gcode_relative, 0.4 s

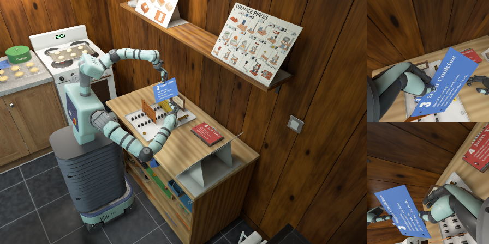R 558 -202 263, 12 95 28, 82 6 -56, 18, tips 13 25 104, 17 55 106, 3 55 106. L 587 -63 338, -31 -53 -79, -86 -20 47, 0, tips 13 -35 104, 17 -44 105, 3 -44 105. Base. Camera -251 -1481 1391, 44 62 -65, 83 -56 3

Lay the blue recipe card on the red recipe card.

T1 G91 G1 X6.1 Y18.1 Z2.5 A1.5 B-0.2 C2.4 S13.3
T1 M100 (thumb) -0.1 2.0 0.5
T1 M100 (index) 0.0 -3.0 0.0
T1 M100 (middle) 0.0 -2.5 0.0
T2 G91 G1 X0.0 Y0.0 Z0.0 A0.0 B0.0 C0.0 S0.5
